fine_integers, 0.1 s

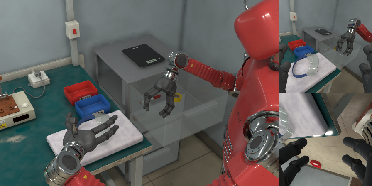R 399 -253 877, 28 54 -80, -85 -25 -46, 62, tips 18 -39 146, 18 39 146, -18 39 146, -18 -39 146. L 541 98 1076, 2 -99 -15, -99 -3 11, 126, tips 18 74 147, 18 -74 147, -18 -74 147, -18 74 147. Camera 225 860 1779, 17 -79 -59, -97 -23 2
39863,-25320,87739,-20801,13777,905,6160,1842,-3905,14626,1842,3856,14625,-1842,3936,14647,-1842,-3943,14608,54104,9844,107602,13856,-12187,10740,12610,1842,7402,14657,1842,-7409,14653,-1842,-7409,14653,-1842,7410,14653

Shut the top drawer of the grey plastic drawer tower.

35201,-27194,85515,-20017,14824,835,6250,1842,-3918,14627,1842,3961,14624,-1842,3975,14646,-1842,-3960,14606,54101,9856,107550,13869,-12183,10751,12610,1842,7402,14656,1842,-7410,14652,-1842,-7410,14652,-1842,7410,14652
